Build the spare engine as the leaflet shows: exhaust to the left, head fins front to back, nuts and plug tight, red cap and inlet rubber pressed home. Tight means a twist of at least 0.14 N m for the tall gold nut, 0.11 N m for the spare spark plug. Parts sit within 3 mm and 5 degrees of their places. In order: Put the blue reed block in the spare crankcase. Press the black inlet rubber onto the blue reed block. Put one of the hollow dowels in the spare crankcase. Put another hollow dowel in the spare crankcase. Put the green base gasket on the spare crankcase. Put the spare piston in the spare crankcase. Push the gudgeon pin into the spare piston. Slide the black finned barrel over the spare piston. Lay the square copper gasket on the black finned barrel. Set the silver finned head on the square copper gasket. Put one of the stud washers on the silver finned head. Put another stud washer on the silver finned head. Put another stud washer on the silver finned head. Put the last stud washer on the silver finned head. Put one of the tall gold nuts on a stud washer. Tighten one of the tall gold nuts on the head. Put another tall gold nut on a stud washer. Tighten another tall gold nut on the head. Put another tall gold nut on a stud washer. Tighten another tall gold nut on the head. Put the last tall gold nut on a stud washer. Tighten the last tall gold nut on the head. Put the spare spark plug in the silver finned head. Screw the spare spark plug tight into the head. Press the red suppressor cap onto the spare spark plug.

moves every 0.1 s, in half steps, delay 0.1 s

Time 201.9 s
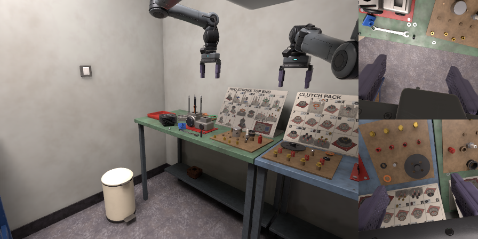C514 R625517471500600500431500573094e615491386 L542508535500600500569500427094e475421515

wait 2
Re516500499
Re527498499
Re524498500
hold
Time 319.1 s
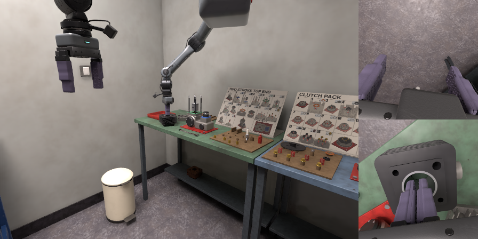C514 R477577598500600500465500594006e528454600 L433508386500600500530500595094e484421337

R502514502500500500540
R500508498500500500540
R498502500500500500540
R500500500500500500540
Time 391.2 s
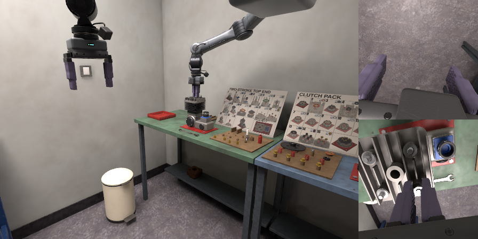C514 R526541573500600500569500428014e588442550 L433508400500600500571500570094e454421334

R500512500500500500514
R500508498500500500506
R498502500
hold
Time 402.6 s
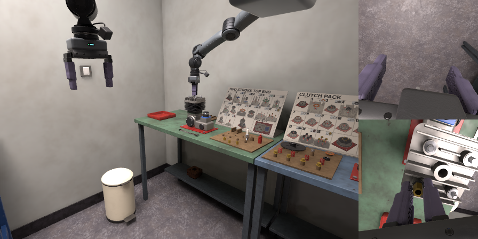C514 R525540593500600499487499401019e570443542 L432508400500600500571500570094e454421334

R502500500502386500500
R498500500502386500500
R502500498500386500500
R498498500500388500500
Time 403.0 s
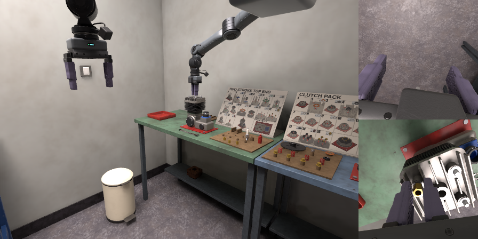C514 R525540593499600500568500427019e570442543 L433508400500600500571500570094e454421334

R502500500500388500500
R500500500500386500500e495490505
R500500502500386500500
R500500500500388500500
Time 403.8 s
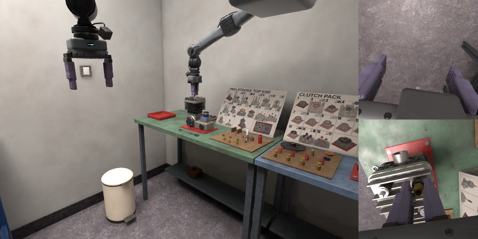C514 R525540593500600499559500581019e570438544 L432508400500600500571500570094e454421333

R502500502500386500500
R498500500500388502500
R500500500500388502500
R500500500500386500500
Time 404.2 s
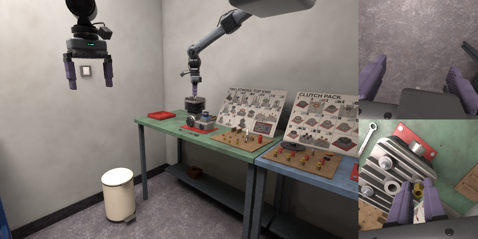C514 R526540593500600500476500597019e571433546 L433508400500600500571500570094e454421333

R500500500500394500481
R498500500500436500500
R500500500500480500500
hold
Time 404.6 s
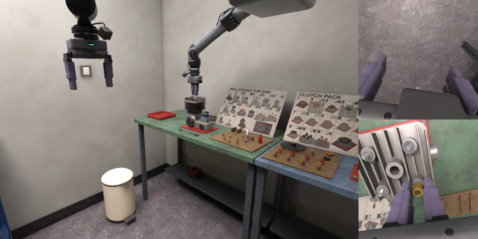C514 R525540593500600500431500573019e570430547 L433508400500600500571500570094e454421334

hold
hold
hold
hold
R500500502500548500500
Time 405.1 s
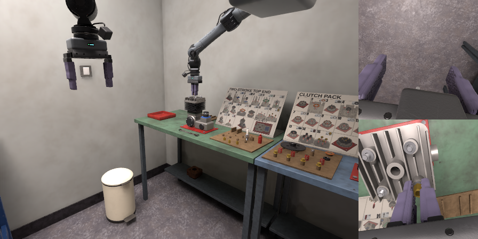C514 R525540593500600500431501573012e570430547 L433508400500600500571500570094e454421334

R500500502500598500500
R500500502502612500500
R500500500502612500500
R500500500500612500500
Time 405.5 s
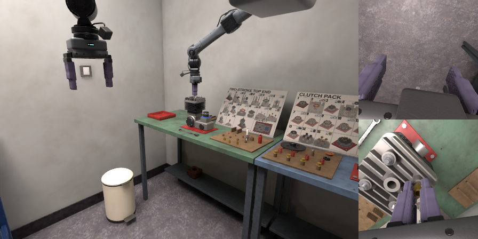C514 R525540593500600500505500600012e571435546 L433508400500600500571500570094e454421334

R500500500500612500500
R500500500500612500500
R500500500500612500500
R500500498500612500500
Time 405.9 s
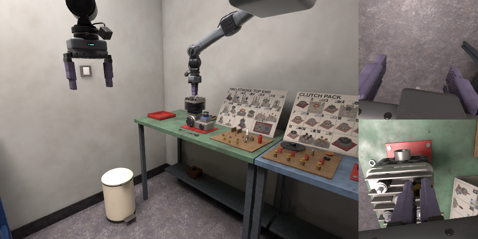C514 R525541593500600500580500560012e570438544 L433508400500600500571500570094e454421334

R500500498500612500500
R500500498500612500500
R498500498500612500500
R498500498500614500500
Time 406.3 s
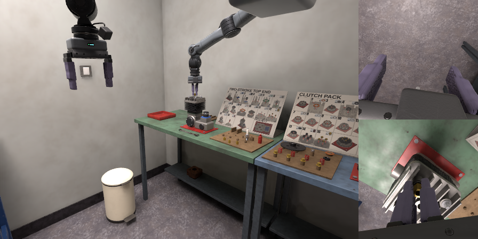C514 R526541593500600500597500478012e569441543 L433508400500600500571500570094e454421334

R498500498500612502500
R498500498500612502500
R498500498500612500500
R498500500498612500500
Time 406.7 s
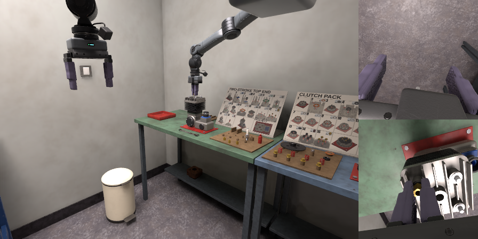C514 R526541593500600500545500411012e570442543 L433508400500600500571500570094e454421334

R496500499500612502500
R496500499500612500500
R498500500500612502500
R498500500500612502500
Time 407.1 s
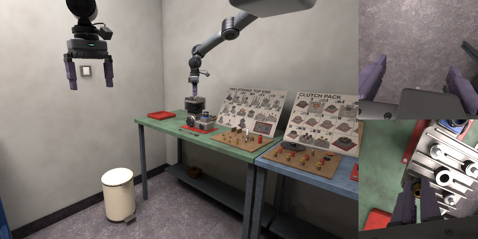C514 R526541593500600500461500408012e571443542 L433508400500600500571500570094e454421334

R498500502500612500500
R498500502500612500500
R498500502502606500514
R498500502502570500507
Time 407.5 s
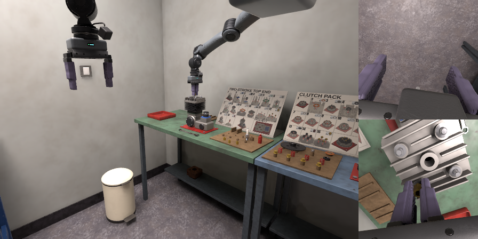C514 R526541593501600500405500468012e572445542 L433508400500600500571500570094e454421333

R498500502500522502500
R498500502500460502500
R500500500500408500500
R502500500500388500500
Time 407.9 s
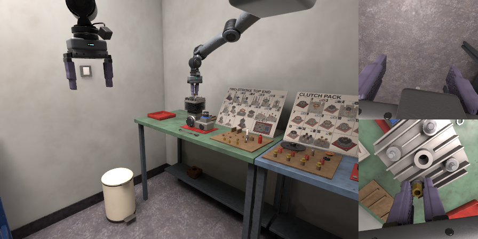C514 R525541593500600500415500447019e572445542 L433508400500600500571500570094e454421333

R500500500502386500500
R500500502502386500500
R502500500500386500500
R498498500500386500500
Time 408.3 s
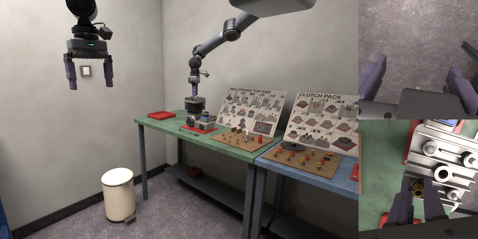C514 R525541593499600500487500401019e571444543 L433508400500600500571500570094e454421334

R502500500500388500500
R500500500500386500500
R500500500500386500500
R498500500500386500500
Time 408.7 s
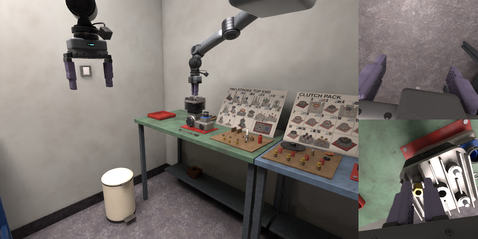C514 R526541593500600499568500427019e569442542 L433508400500600500571500570094e454421334

R498500500500386500500
R500500500500388500500
R502500500502388500500
R500498502502386500500e514486515
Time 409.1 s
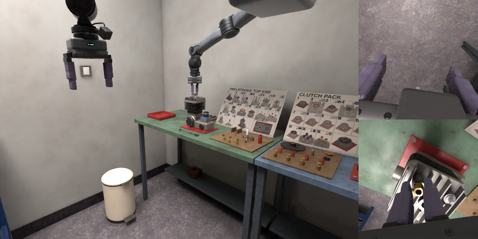C514 R525541593500600500600500506019e569441543 L432508400500600500571500570094e454421333

R500500500500386500500
R498500500500388500500
R502502500500388500500
R502500502500386500500
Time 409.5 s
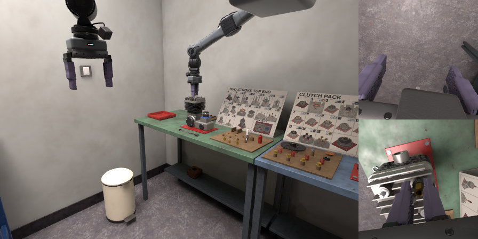C514 R526541593500600500559500580019e570437545 L433508400500600500571500570094e454421334

R498498500500386500500
R498500500500388500500
R500500500500386500500
R500500500500386500500
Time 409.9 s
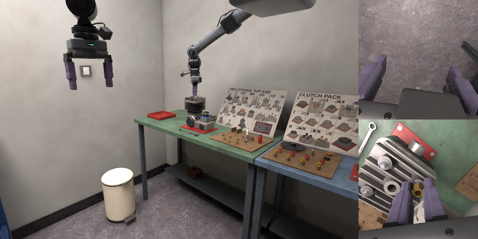C514 R525541593500600500475500597019e571433546 L433508400500600500571500570094e454421334

R500500500500396500481
R500500500500436500500
hold
R500500500500498500500
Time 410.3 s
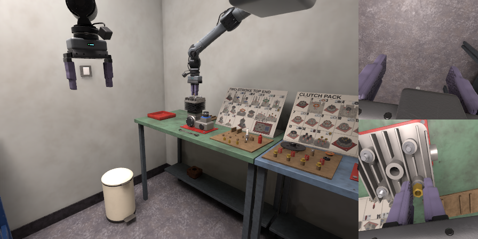C514 R526541593500600500431500573013e570430547 L433508400500600500571500570094e454421334

hold
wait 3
R498500500500548500500
R498500500500596500500
R498500500500612502500
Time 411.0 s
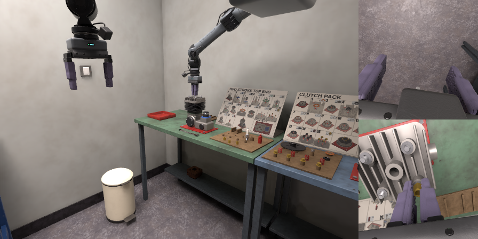C514 R526541593501600500452500588012e570432546 L433508400500600500571500570094e454421334

R498500500500614502500
R498500500500614500500
R498500500500614500500
R498500500500612500500
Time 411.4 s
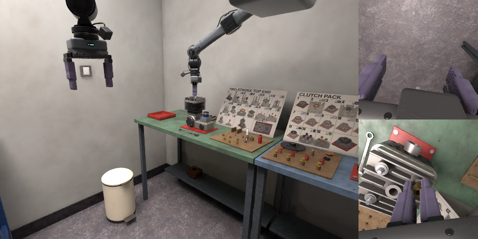C514 R526541593501600500537500593012e570437545 L433508400500600500571500570094e454421334

R498500500500612500500
R498500500500612502500
R498500500500612502500
R498500500500612500500
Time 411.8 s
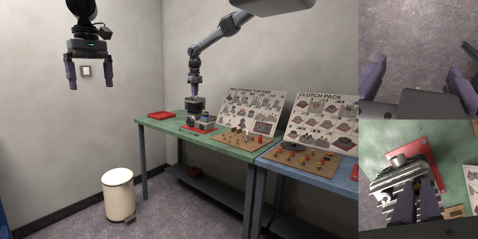C514 R526541593500600500595500532012e569440543 L433508400500600500571500570094e454421334

R498500500500612500500
R498500500500612500500
R498500500500612500500
R498500500500612500500
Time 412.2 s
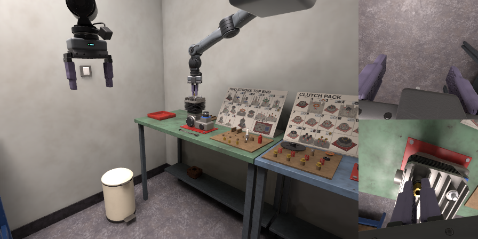C514 R526541593500600500585500448012e567441541 L433508400500600500571500570094e454421334

R498500500500614500500e515508505
R498500500500612500500
R498500500500612502500
R498500500500614502500
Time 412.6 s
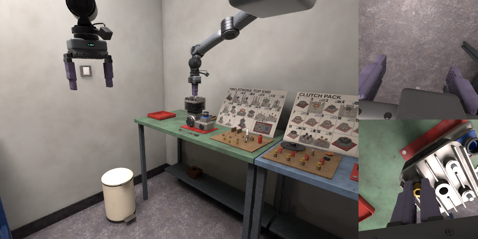C514 R526541593500600500515500401012e570443542 L433508400500600500571500570094e454421333

R498500500500612500500
R498500500500612500500
R498500500500612500500
R498500500500612500500
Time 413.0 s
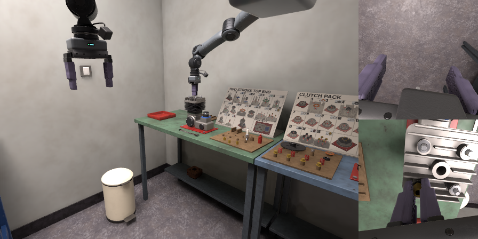C514 R526541593500600500434500425012e571444542 L433508400500600500571500570094e454421333

R498500500500606500514
R498500500500568502507
R498500500500522502500
R500500500500460500500e496494499
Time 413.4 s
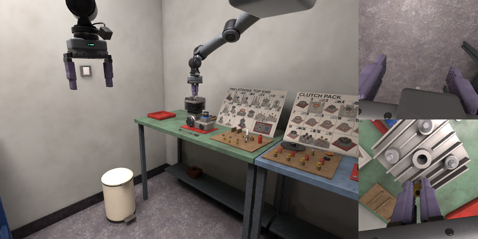C514 R526541593500600500402500478013e572446542 L433508400500600500571500570094e454421333

R500500500502410500500
R500500502500390500500
R502502500500386500500
R498498500500386502500
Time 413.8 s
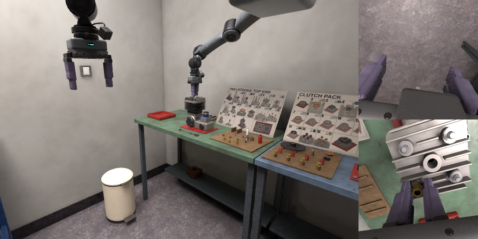C514 R525541593500600500437500423019e571444542 L433508400500600500571500570094e454421333

R504502499500386500500
R500500500500386500500
R498500500500386500500
R498498502500386500500
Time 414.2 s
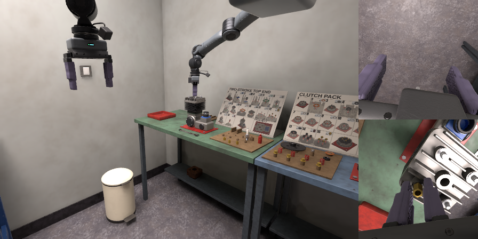C514 R526541593500600499520499402019e569442542 L433508400500600500571500570094e454421334

R502500502502386500500
R500500500502386500500
R502500500500388500500
R496498499500388500500
